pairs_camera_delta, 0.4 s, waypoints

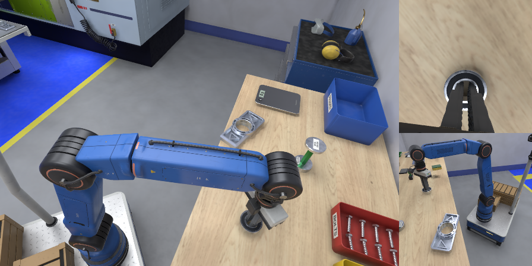R 165 281 715, -7 67 74, 42 69 -59, 9. Camera 731, 6 -67 -74

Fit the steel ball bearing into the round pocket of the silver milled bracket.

position x=+2 y=-20 z=-23 grip=+16
